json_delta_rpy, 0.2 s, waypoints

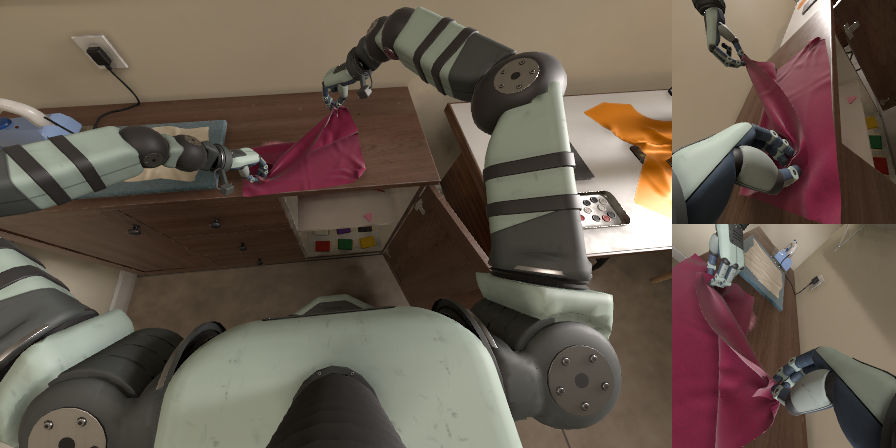R 664 -54 908, 7 0 -100, 47 88 4, 0, tips 13 38 101, 19 47 104, 4 46 103, -9 36 47. L 519 179 812, 3 -3 -100, -71 70 -4, 11, tips 13 -31 103, 19 -57 105, 5 -51 104, -8 -35 48. Camera 115 -5 1328, 42 -4 -91, -9 -100 0

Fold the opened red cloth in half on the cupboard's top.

{"right": {"position": {"x": 0.6, "y": -0.2, "z": -0.4}, "thumb": {"thumb_x": 1.3, "thumb_y": 8.7, "thumb_z": -4.0}, "index": {"index_x": -0.9, "index_y": -5.5, "index_z": -2.2}, "middle": {"middle_x": 0.7, "middle_y": -3.0, "middle_z": -1.1}, "ring": {"ring_x": 0.0, "ring_y": 0.0, "ring_z": -0.1}}, "left": {"position": {"x": 2.7, "y": -2.7, "z": 3.4}, "rotation": {"roll": 0.2, "pitch": 0.2, "yaw": 0.0}, "grip": 0.19, "thumb": {"thumb_x": -0.5, "thumb_y": 4.0, "thumb_z": 1.0}, "index": {"index_x": 0.9, "index_y": 1.7, "index_z": 0.2}, "middle": {"middle_x": 0.0, "middle_y": -1.5, "middle_z": 1.0}, "ring": {"ring_x": 0.0, "ring_y": 0.9, "ring_z": 7.2}}}
